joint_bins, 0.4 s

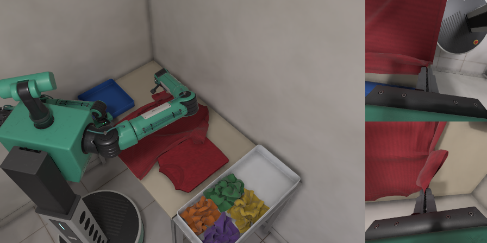R joints 91 47 -111 86 -104 50 -114, 728 -320 159, 40 5 -92, 30 94 18, 3. L joints 51 14 -82 113 53 -101 -35, 381 -38 85, 0 0 -100, -79 62 0, 2. Torso joints 741. Base. Camera -559 -712 1543, 60 13 -79, 21 -98 0

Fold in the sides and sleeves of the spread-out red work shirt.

124 155 129 141 134 123 119 7 125 118 124 123 124 127 134 5 128 128 128 128
